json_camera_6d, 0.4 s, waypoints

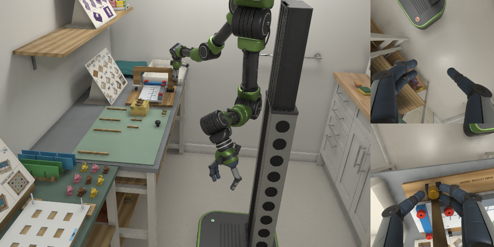R -66 -304 2422, -9 90 43, -12 42 -90, 29, tips 0 -23 146, 12 23 147, -12 22 147. L 146 216 1297, -2 86 51, 72 37 -59, 59, tips 0 39 145, 12 -37 147, -12 -38 146. Base. Camera 949, 3 -89 -46
{"right": {"position": [-0.066, -0.304, 2.422], "rotation": [0.989, 0.133, -0.071, -0.121, 0.419, -0.900], "gripper": 0.029, "thumb": [0.000, -0.023, 0.146], "index": [0.012, 0.023, 0.147], "middle": [-0.012, 0.022, 0.147]}, "left": {"position": [0.146, 0.216, 1.297], "rotation": [0.695, -0.354, 0.625, 0.718, 0.368, -0.591], "gripper": 0.059, "thumb": [0.000, 0.039, 0.145], "index": [0.012, -0.037, 0.147], "middle": [-0.012, -0.038, 0.146]}, "base": [0.000, 0.000, 0.000]}

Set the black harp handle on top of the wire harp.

{"right": {"position": [-0.062, -0.315, 2.416], "rotation": [0.989, 0.133, -0.071, -0.121, 0.419, -0.900], "gripper": 0.031, "thumb": [0.000, -0.024, 0.146], "index": [0.012, 0.024, 0.147], "middle": [-0.012, 0.024, 0.147]}, "left": {"position": [0.146, 0.216, 1.297], "rotation": [0.695, -0.354, 0.625, 0.718, 0.368, -0.590], "gripper": 0.059, "thumb": [0.000, 0.039, 0.145], "index": [0.012, -0.038, 0.147], "middle": [-0.012, -0.037, 0.146]}, "base": [0.000, 0.000, 0.000]}
